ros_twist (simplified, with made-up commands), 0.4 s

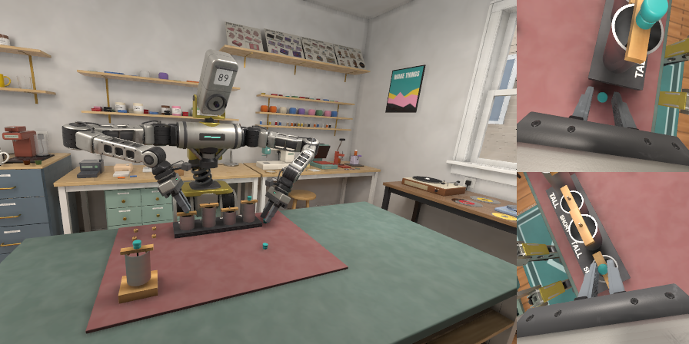R 369 -148 942, 14 48 -87, 96 -27 0, 16. L 384 165 873, -1 -49 -87, -100 1 0, 33. Base. Camera 1201 -246 1269, -89 40 -22, 40 92 6

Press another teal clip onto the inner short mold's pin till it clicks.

right_twist: {linear: {x: 0.000, y: 0.000, z: -0.005}, angular: {x: 0.00, y: 0.00, z: 0.00}}
right_gripper: {position: 0.000}
left_twist: {linear: {x: 0.000, y: 0.000, z: -0.012}, angular: {x: -0.01, y: 0.00, z: -0.01}}
left_gripper: {position: 0.033}
cmd_vel: {linear: {x: 0.000, y: 0.000}, angular: {z: 0.000}}
